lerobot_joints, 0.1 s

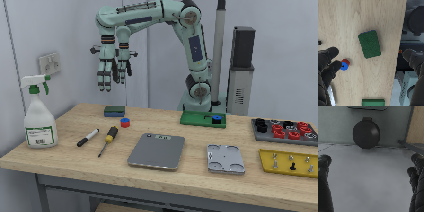R joints -41 37 -4 85 -39 84 -71, 527 70 70, 0 0 -100, 0 100 0, 152, tips 0 -92 177, 15 90 178, -15 90 178. L joints 18 2 -3 90 -48 97 46, 443 507 161, 0 0 -100, 7 -100 0, 127, tips 0 76 177, 15 -74 178, -15 -74 178. Torso joints 332. Camera -28 1621 496, 20 -91 -36, -98 -21 0
{"right_j1.pos": -40.6, "right_j2.pos": 37.1, "right_j3.pos": -3.8, "right_j4.pos": 85.0, "right_j5.pos": -38.6, "right_j6.pos": 84.2, "right_j7.pos": -70.8, "right_grip.pos": 100, "right_thumb_x.pos": 0.0, "right_thumb_y.pos": -91.8, "right_thumb_z.pos": 176.7, "right_index_x.pos": 15.2, "right_index_y.pos": 90.1, "right_index_z.pos": 178.2, "right_middle_x.pos": -15.2, "right_middle_y.pos": 90.1, "right_middle_z.pos": 178.2, "left_j1.pos": 18.1, "left_j2.pos": 2.4, "left_j3.pos": -2.8, "left_j4.pos": 89.7, "left_j5.pos": -48.4, "left_j6.pos": 97.2, "left_j7.pos": 45.5, "left_grip.pos": 84, "left_thumb_x.pos": 0.0, "left_thumb_y.pos": 76.0, "left_thumb_z.pos": 177.0, "left_index_x.pos": 15.2, "left_index_y.pos": -73.9, "left_index_z.pos": 178.4, "left_middle_x.pos": -15.2, "left_middle_y.pos": -73.9, "left_middle_z.pos": 178.4, "t1.pos": 332.1}

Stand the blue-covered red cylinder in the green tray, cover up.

{"right_j1.pos": -40.6, "right_j2.pos": 37.1, "right_j3.pos": -3.8, "right_j4.pos": 85.0, "right_j5.pos": -38.6, "right_j6.pos": 84.1, "right_j7.pos": -70.7, "right_grip.pos": 100, "right_thumb_x.pos": 0.0, "right_thumb_y.pos": -91.7, "right_thumb_z.pos": 176.7, "right_index_x.pos": 15.2, "right_index_y.pos": 90.1, "right_index_z.pos": 178.2, "right_middle_x.pos": -15.2, "right_middle_y.pos": 90.1, "right_middle_z.pos": 178.2, "left_j1.pos": 19.5, "left_j2.pos": 1.3, "left_j3.pos": -4.2, "left_j4.pos": 90.4, "left_j5.pos": -47.7, "left_j6.pos": 96.5, "left_j7.pos": 46.1, "left_grip.pos": 75, "left_thumb_x.pos": 0.0, "left_thumb_y.pos": 70.6, "left_thumb_z.pos": 177.0, "left_index_x.pos": 15.2, "left_index_y.pos": -62.9, "left_index_z.pos": 178.4, "left_middle_x.pos": -15.2, "left_middle_y.pos": -62.9, "left_middle_z.pos": 178.4, "t1.pos": 332.1}
